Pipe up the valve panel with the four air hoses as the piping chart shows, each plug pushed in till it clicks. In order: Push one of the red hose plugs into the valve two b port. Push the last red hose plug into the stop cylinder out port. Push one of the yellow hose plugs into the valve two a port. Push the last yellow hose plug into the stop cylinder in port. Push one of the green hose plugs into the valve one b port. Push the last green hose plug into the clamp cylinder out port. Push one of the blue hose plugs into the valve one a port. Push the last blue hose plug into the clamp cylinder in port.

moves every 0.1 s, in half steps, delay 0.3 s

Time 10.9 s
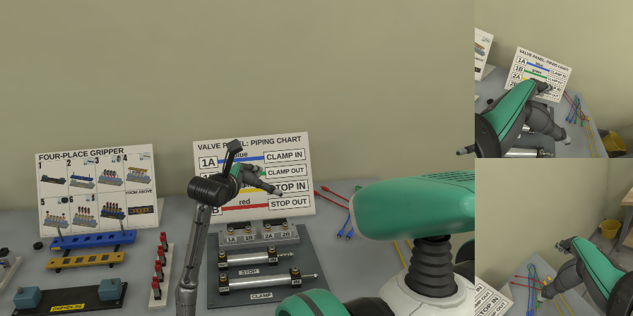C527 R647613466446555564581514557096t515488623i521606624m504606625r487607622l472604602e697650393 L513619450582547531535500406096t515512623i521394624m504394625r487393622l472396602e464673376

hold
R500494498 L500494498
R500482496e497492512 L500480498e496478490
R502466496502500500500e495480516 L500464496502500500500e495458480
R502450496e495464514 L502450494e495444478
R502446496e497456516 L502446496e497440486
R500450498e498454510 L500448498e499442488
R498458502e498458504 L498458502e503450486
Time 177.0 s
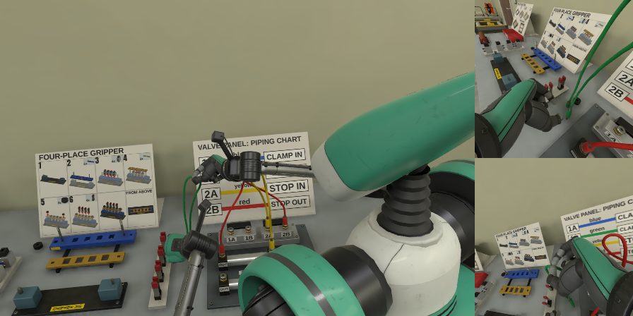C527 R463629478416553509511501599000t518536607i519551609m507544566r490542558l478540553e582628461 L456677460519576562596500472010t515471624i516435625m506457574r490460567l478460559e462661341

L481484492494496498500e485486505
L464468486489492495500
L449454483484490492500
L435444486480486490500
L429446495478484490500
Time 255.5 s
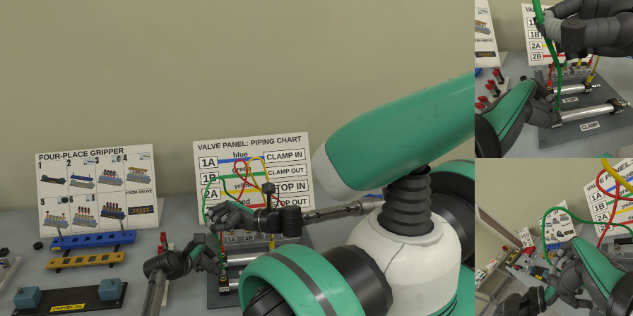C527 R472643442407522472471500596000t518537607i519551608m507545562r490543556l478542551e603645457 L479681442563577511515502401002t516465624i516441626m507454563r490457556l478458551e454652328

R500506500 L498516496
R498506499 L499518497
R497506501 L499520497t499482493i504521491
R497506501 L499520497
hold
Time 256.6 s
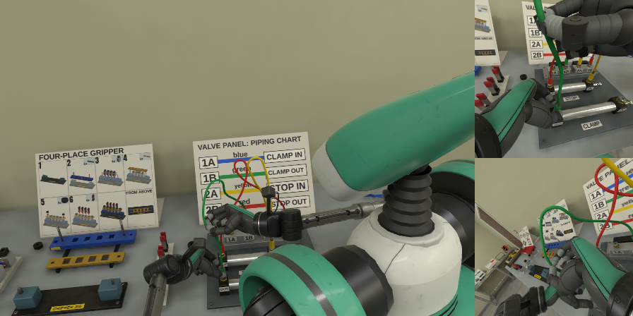C527 R472645441407522472471500596000t518537607i519551608m507545562r490543556l478542551e603646457 L479684442563577512515503401002t518466624i517442626m507455563r490457556l478458551e455653328

L500500500
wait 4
L500500500
hold
hold
hold
Rt501512493i502490493m500500501 Lt498487496i501513495
Rt500505497i501498497m500499503r500499502l500500502 Lt499497499i500503499
Rt500494499i499511499m500499507r500499505l501499503 Lt500501500i500499500
Rt499490499i497517500m500499510r500497509l500499506 Lt500501500
Rt499488500i497517500m500499508l500499504 Lt500502500i500498500
Rt499491501i498510500m499500505 Lt500502500i500498500
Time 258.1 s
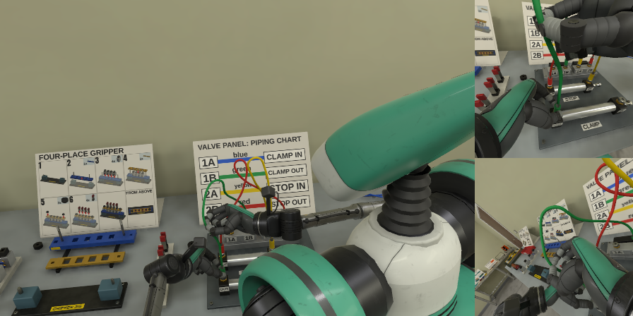C527 R472645441407522472471500596000t518537607i520553608m507544564r490543557l478542552e603646457 L479683442563577512515503401004t517467624i516441626m507455563r490457556l478458551e455653328

Rt500496500i500503500r500500502l500500502 Lt499506500i499493500m500500502r500501502l500501501
Rt500499500i500499500 Lm500502506r500500504l501503503
Lt498503500m500501504r500501504l501502505
Rl501499502 Lm500501506r500502506
Li499500500m500499504r500502505l500500502
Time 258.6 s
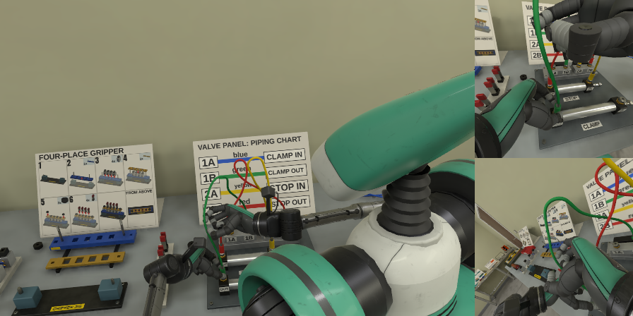C527 R472645442407522472471500596018t517524606i517571607m506543574r490540565l478540557e603646457 L479684442563577512515502401009t517470624i517437626m507455563r490457556l478459551e455653328

Lm500499504r500501504l500500503
Lm500500502
R506498499 L496502495m500500502r500500502l500500503
R513496499 L490498493497500501500
R523494498500502500500 L480482494m500500502
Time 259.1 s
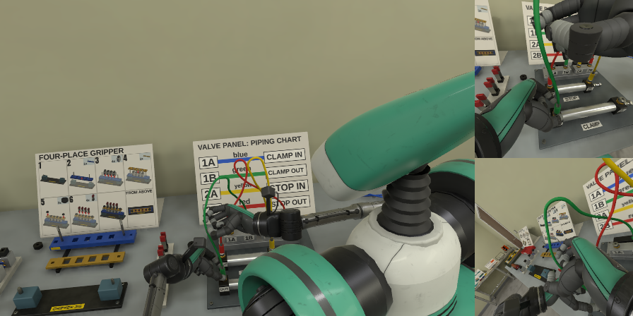C527 R472645442407522472471500596017t517524606i517570607m506543574r490540566l479539559e603646457 L479684442563577512515502401014t515473624i515433626m507455571r490460565l479461557e455653328

R532496499 L472464496
R539500502501506496500 L463454498
R545506501502512494500 L456452502
R549512501502518489500e525500497 L448454507499500497500
R549522501502522487500t500504500i500497500e521502497 L441454510
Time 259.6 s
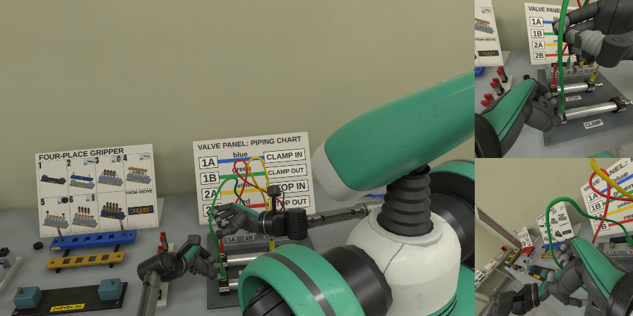C527 R476645441407522473472500596017t517524606i517570607m506543574r490540566l479539559e607646457 L475680441563577511515501401014t515473624i515433626m507456574r490460566l478461559e453651327

R548528503501526484500t500505500i500495500e512508493 L439454510499502497500
R550534504500530481500e504516491 L437454512499502497500
R549534508500532481500t500500499i500499500e498518489 L436452513499500497500
R549536513499532480500t500497500e495516490 L439452513
R549536520497532479500t500499500i500499500e497514491 L443458511499500497500
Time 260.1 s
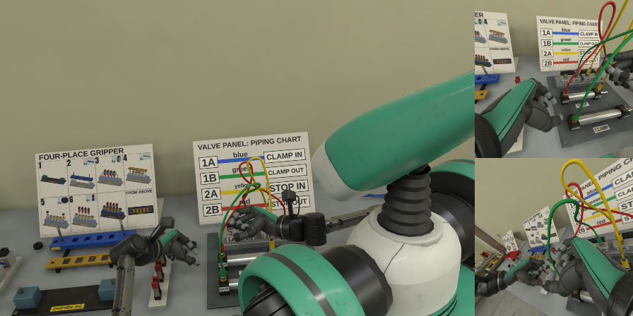C527 R490650443406534491491502600012t517528606i517566608m506543574r490540566l479539559e614648455 L460667443565576510515501401014t515473624i515433626m507456574r490460566l478461559e449646334

R551534524497534479500t500503499i501495498m500500499r500500499l500500499e498512492 L451468509
R552532527496534481500t501508497i502491496m501500497r500500497l500500497e497512491 L467478507
R553532525494534480500t500501501i500500501m500500501r499500500l500500501e495512492 L482486505
R553534525494532480500i499503502r500500501l500500501e497512493
R554532528494530480500t500497502m500500502e502508494 L497498501
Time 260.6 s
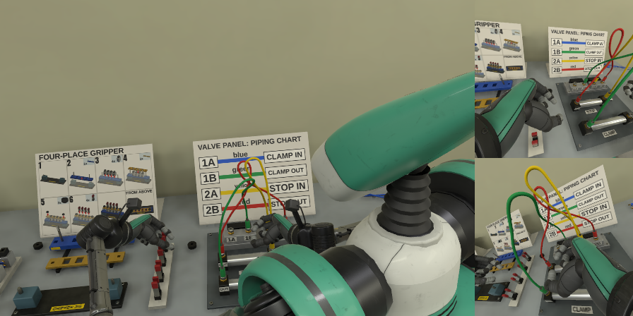C527 R504660448415550516520503598009t517529605i518563607m506543573r490540565l479539559e614651453 L445656446567574510514500401014t515473624i515433626m507456574r490460566l478461559e447641342

R555530536494528480500e512502496
R559526545494524480500e524492499
R562522555493518478500e540482505
R567518562491512480500e555472507
R570516572490508482500e568462506
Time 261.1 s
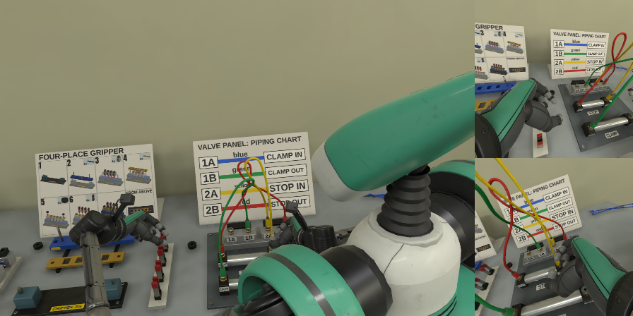C527 R519669457432565534546502589009t518529606i518565608m506543574r490540566l479539559e617652451 L444655446566574510515500401014t515473624i515433626m507456574r490460566l478461559e447641343

R573514579489506481500e573452505
R577512579489502481500e577444500
R580510576489502483500e577440495
R583506571491502485500e571438489
R582500568491500485500e569434485
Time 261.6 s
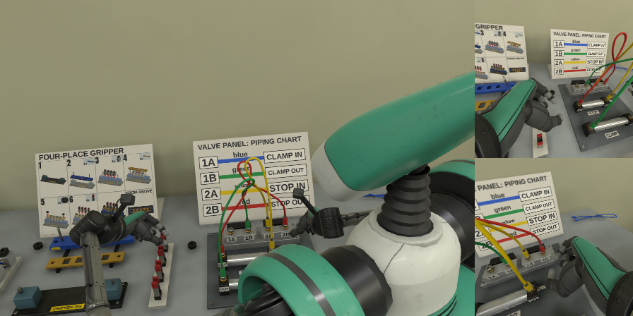C527 R538674475447578533554501584010t518529606i518565608m506543574r490540566l479539559e634641452 L444655446566574510515500401014t515473624i515433626m507456574r490460566l478461559e447641343

R588500562493500486500
R592498557493500488500
R596498551493500488500
R600500548495500490500
R601498547494498491500
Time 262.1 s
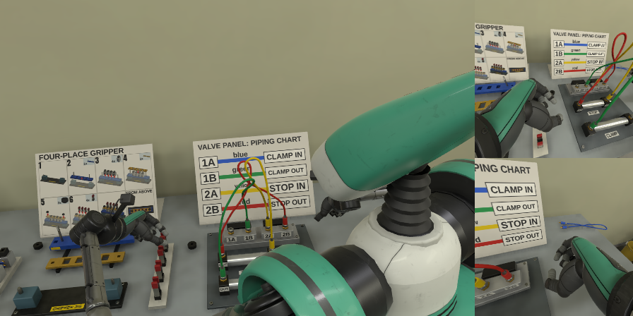C527 R561676492459587526554500584010t518529606i518565608m506543574r490540566l479539559e653624447 L444655446566574510515500401014t515473624i515433626m507456574r490460566l478461559e447641343

R600496548494498491500
R599492550495500490500
R599494550495500490500
R597494549495498490500
R595496548494498491500
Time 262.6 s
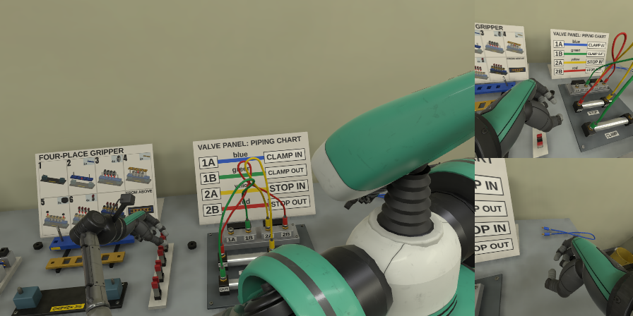C527 R584675504465591521553500585010t518529606i518565608m506543574r490540566l479539559e663608439 L444655446566574510515500401014t515473624i515433626m507456574r490460566l478461559e447641343

R589498546494500491500
R581498543495500492500
R565498535497500493500
R552498527497500493500
R534500517e501502498
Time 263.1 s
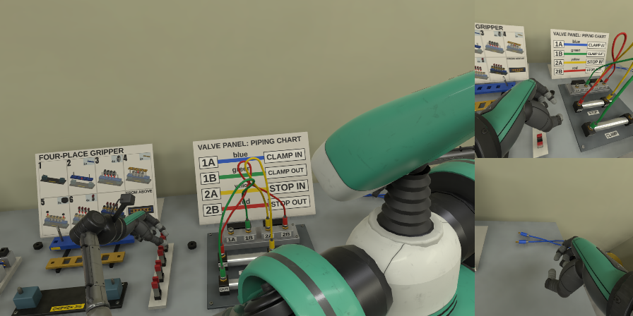C527 R612675517474595515552501585010t518529606i518565608m506543574r490540566l479539559e667596431 L444655446566574510515500401014t515473624i515433626m507456574r490460566l478461559e447641343

R520500510499500497500e501504498
R508502503e500504500
Re500500500
R500498500
hold
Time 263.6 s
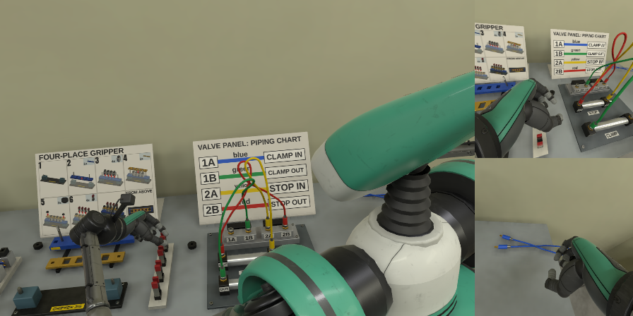C527 R622675522477596513552500585010t518529606i518565608m506543574r490540566l479539559e667596431 L444655446566574510515500401014t515473624i515433626m507456574r490460566l478461559e447641343

R501502503t500501500i500499500
R503506507500498500500t500503499i500497499m500500499r500500499
R508514517498494499500t500501500i500499500m500501500r499500500
R516524534499490497500t500503499i500497499m500500499r500500499
R521536552499486497500t500500501i500500501m500500501r500500501
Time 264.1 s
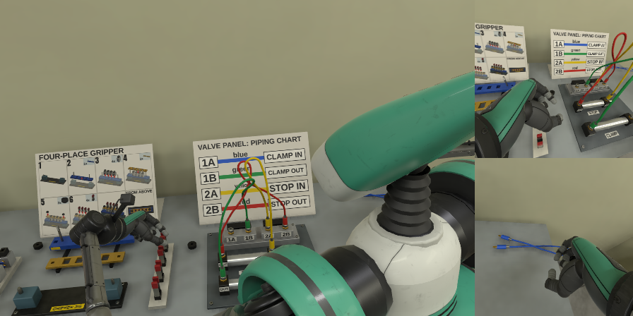C527 R623675523477596514552500585009t518529606i518564608m506543574r490540566l479539559e667596431 L444655446566574510515500401014t515473624i515433626m507456574r490460566l478461559e447641343

R525546561499484497500
R527552565498484496500t500499500i500501500
R526552562499484494500
R523550556501484496500
R518546543502488497500
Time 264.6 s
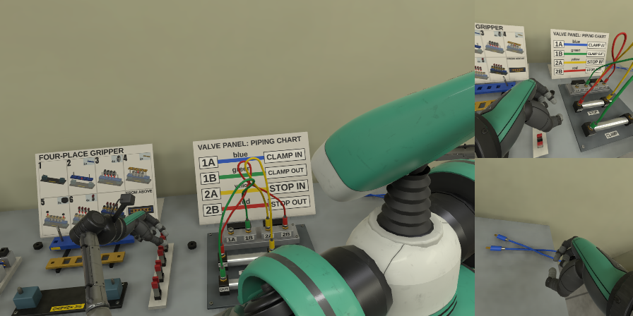C527 R627684534478597509542501591007t518531607i518563608m506543574r490540566l479539559e664606438 L444655446566574510515500401014t515473624i515433626m507456574r490460566l478461559e447641343

R511540527501494498500
R506528513
R502518504
hold
hold
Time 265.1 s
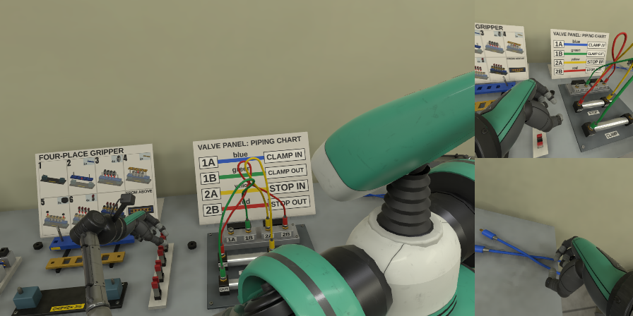C527 R632696545480598506532501595007t518531606i518563607m506543575r490540566l479539559e658618443 L444655446566574510515500401014t515473624i515433626m507456574r490460566l478461559e447641343

hold
hold
R500504500
R501510498
R502518497
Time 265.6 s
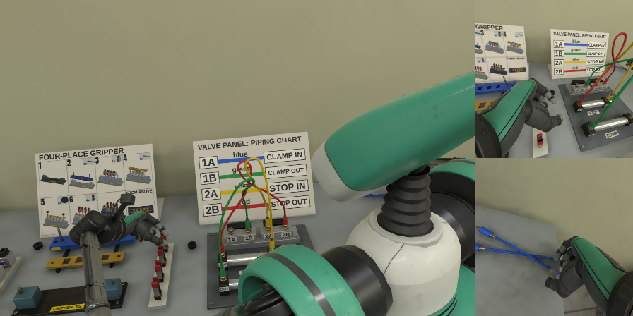C527 R632698546480598507532500595007t518531606i518563607m506543575r490540566l479539559e658618444 L444655446566574510515500401014t515473624i515433626m507456574r490460566l478461559e447641343

R502522497
R501526498
R500524500
R500518500
R500508500
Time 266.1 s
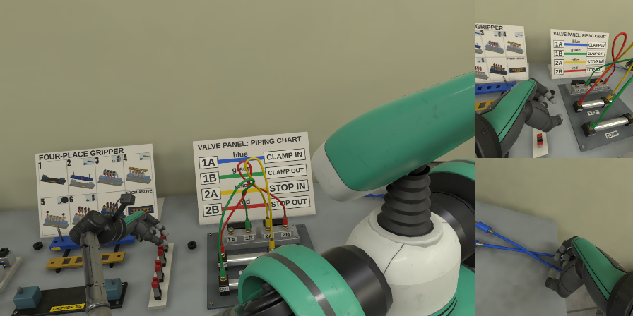C527 R633702545480598507532500595007t518531606i518563607m506543575r490540566l479539559e657619444 L444655446566574510515500401014t515473624i515433626m507456574r490460566l478461559e447641343

hold
Ri500500501
R500506500
Rt500505501i500496501
Rt500505500i500496500
Rt500504500i500495500
Rt500502500i501495500
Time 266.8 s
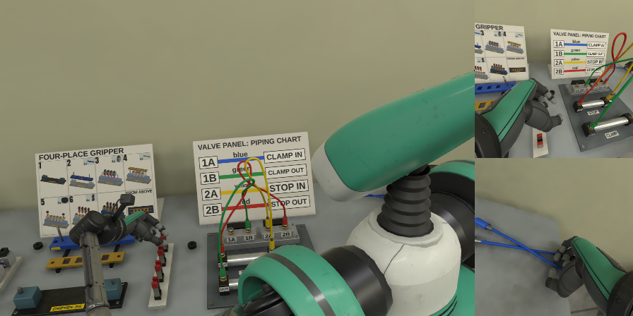C527 R633704545480598507533500595007t518531606i518562607m506543575r490540566l479539559e656621444 L444655446566574510515500401014t515473624i515433626m507456574r490460566l478461559e447641343

Ri500499500
Rt500501500
R498506496t500502500
Rt500502500
Rt500503500
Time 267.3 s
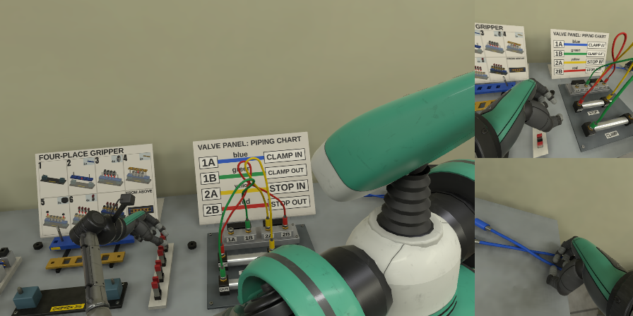C527 R633704546480598507533499595000t518536607i518560608m506543575r490540566l479539559e656622444 L444655446566574510515500401014t515473624i515433626m507456574r490460566l478461559e447641343

hold
Rt500503500
Rt500503500
Rt500503500
Rt500503500
Rt500504500
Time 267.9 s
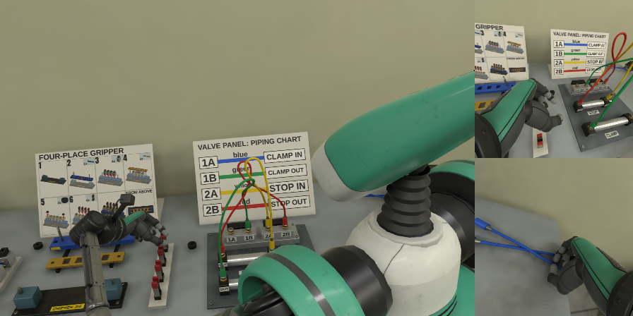C527 R633704545480598507533500595000t518540607i518560608m506543575r490540566l479539559e656621444 L444655446566574510515500401014t515473624i515433626m507456574r490460566l478461559e447641343

hold
Rt500504499
Rt501502498i501496498m500500499r500500499
Rt501505496i501493497m500500497r500500497l500500498
Rt501507495i502491496l501500497
Rm500500497r500500497
R499504497m500500497r500500497l501501498
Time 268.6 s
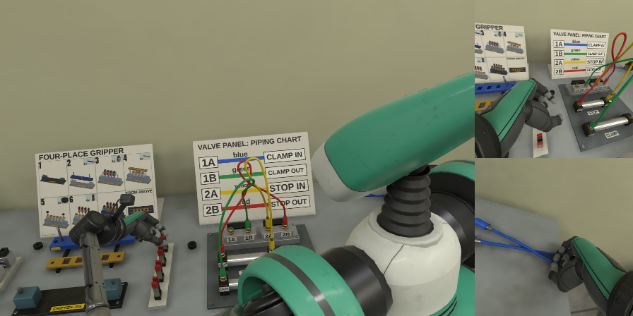C527 R633704545480598507533499595000t518544607i518561608m506543574r490540565l478539559e656621444 L444655446566574510515500401014t515473624i515433626m507456574r490460566l478461559e447641343

R498498496m500500497r500500497l501500498
R497490498m500500497r500500497l500500498
R492478497m500500497r500500497l500500498
R488464497m500500497l500500498
R480450494m500500497r500501497l500501498
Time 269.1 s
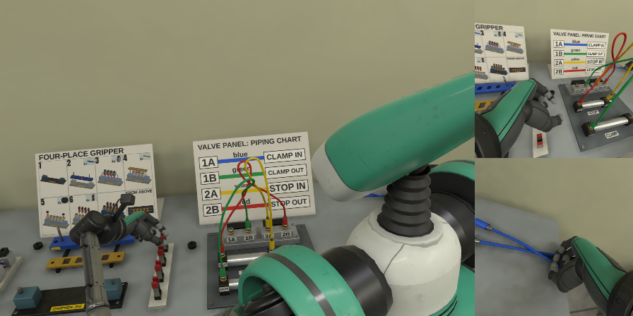C527 R633704545480598507533500595000t518544607i519560608m506544569r490540561l479540555e657621444 L444655446566574510515500401014t515473624i515433626m507456574r490460566l478461559e447641343

R474440493500498500500m500500497l500501498
R469430489
R467424488m500501498r499501499l500501499
R467422488
R472428489m500501499r500502499
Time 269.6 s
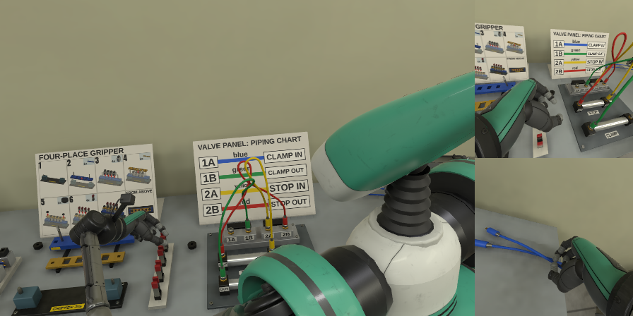C527 R628692544480598507532500595000t518544607i519560608m507544564r490541557l479541552e659616443 L444655446566574510515500401014t515473624i515433626m507456574r490460566l478461559e447641343

R478440490
R483460494
R491480496
R497494498
hold
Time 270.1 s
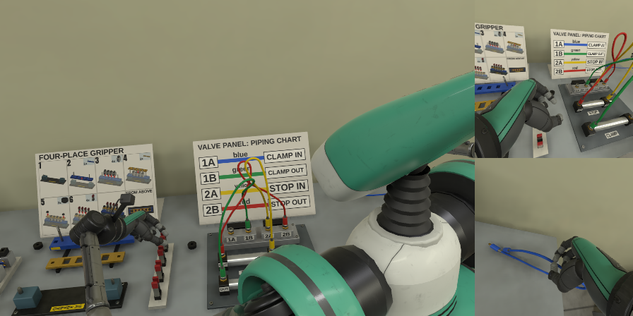C527 R621674541480598507532500595000t518544607i519560608m506545563r490543556l478542551e662609440 L444655446566574510515500401014t515473624i515433626m507456574r490460566l478461559e447641343

hold
hold
R498494499500498500500
R497488498500496500500
R494478494500492500500
R491468492500488500500
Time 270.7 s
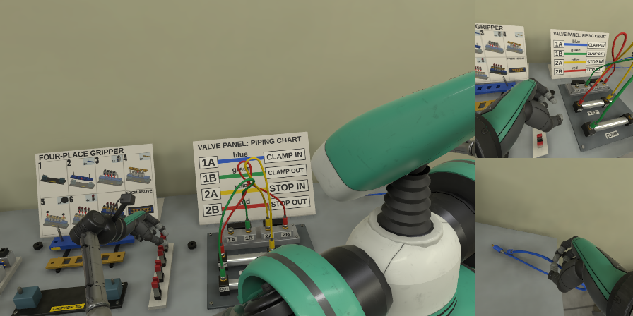C527 R620673541480598506532500595000t518544607i519560608m506545563r490543556l478542551e662608440 L444655446566574510515500401014t515473624i515433626m507456574r490460566l478461559e447641343

R489456488500482500500
R487448484500478500500
R484434480500472500500
R478422479499468502500
R476414475499466502500
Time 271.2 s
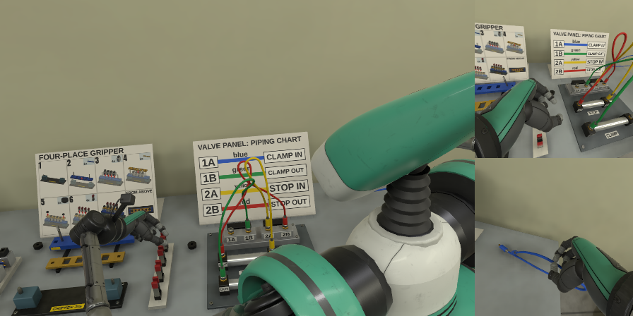C527 R618665538480598504521500598000t518544607i519560608m506545563r490543556l478542551e664604437 L444655446566574510515500401014t515473624i515433626m507456574r490460566l478461559e447641343

R474412471500464500500
R471410467500464500500e507494490
R468410465500464500500
R464412464500464500500
R463414462498466499500
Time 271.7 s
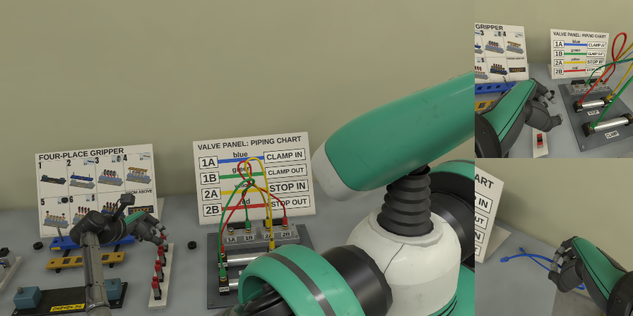C527 R612647533479598499495500600000t518544607i519560608m506545563r490543556l478542551e666599434 L444655446566574510515500401014t515473624i515433626m507456574r490460566l478461559e447641343

R462412459500466500500
R462410459500466500500
R462410459500468500500
R461410460498468499500
R460412459498468499500
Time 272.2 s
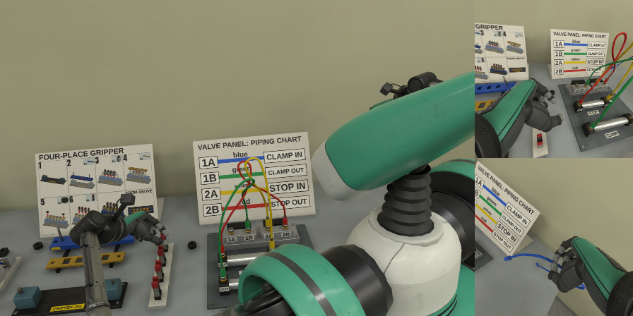C527 R603623523481598493464499593000t518544607i519560608m506545563r490543556l478542551e665600435 L444655446566574510515500401014t515473624i515433626m507456574r490460566l478461559e447641343

R460416459500468500500
R460420459501468498500
R463422462499470497500
R468430465499474497500
R473442468500478500500
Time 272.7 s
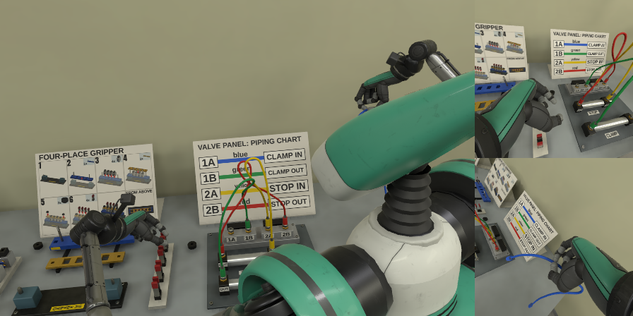C527 R592598511485598489436499577000t518544607i519560608m506545563r490543556l478542551e652607450 L444655446566574510515500401014t515473624i515433626m507456574r490460566l478461559e447641343

R479454474500484500500e472474518
R485464479498488499500e486472507
R491474485500492500500e493480503
R494486491500494500500e499486502
R497494498
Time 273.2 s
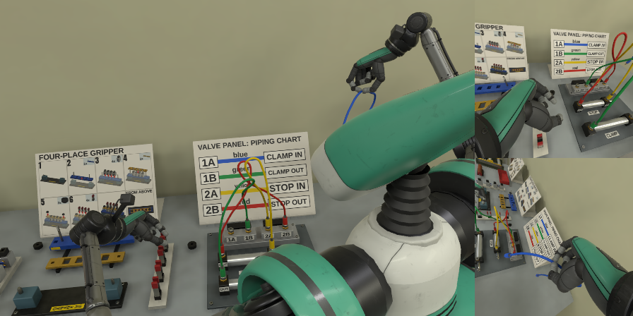C527 R585584503488598486422500563000t518544607i519560608m506545563r490543556l478542551e642604458 L444655446566574510515500401014t515473624i515433626m507456574r490460566l478461559e447641343

hold
hold
hold
hold
hold
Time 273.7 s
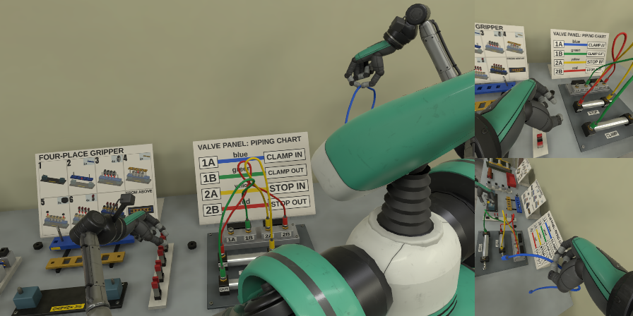C527 R584580501490598486419500559000t518544607i519559608m506545563r490543556l478542551e641600458 L444655446566574510515500401014t515473624i515433626m507456574r490460566l478461559e447641343

hold
hold
hold
hold
hold
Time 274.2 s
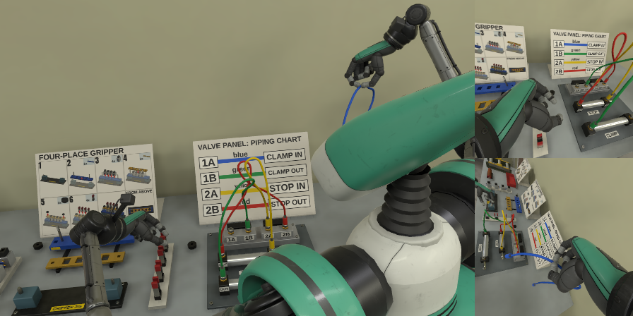C527 R584580501489598486420500559000t518544607i519559608m506545563r490543556l478542551e641600458 L444655446566574510515500401014t515473624i515433626m507456574r490460566l478461559e447641343

hold
hold
hold
hold
hold
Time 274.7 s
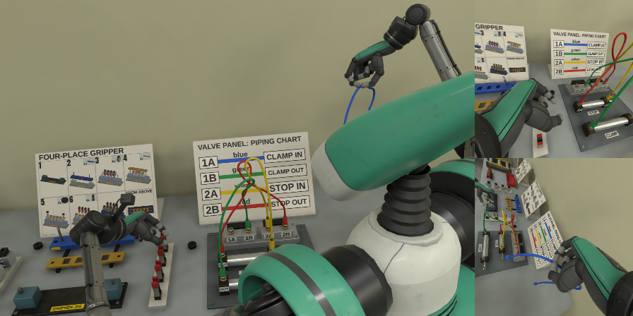C527 R584580501489598486420500559000t518544607i519559608m506545563r490543556l478542551e641600458 L444655446566574510515500401014t515473624i515433626m507456574r490460566l478461559e447641343

hold
hold
hold
hold
hold
